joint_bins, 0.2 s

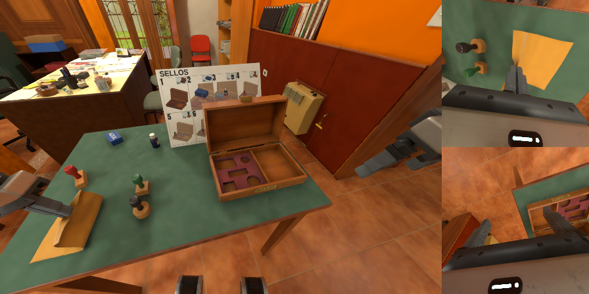R joints 101 90 -77 133 -80 98 -146, 314 -330 201, 20 4 -98, -18 98 0, 110. L joints 65 110 -80 123 113 -65 19, 267 381 75, 9 -38 -92, -20 90 -39, 2. Torso joints 331. Base. Camera 123 2 429, 73 1 -68, 2 -100 0

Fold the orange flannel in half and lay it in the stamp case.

128 128 128 128 128 128 128 255 129 131 123 120 138 128 113 0 128 128 128 128
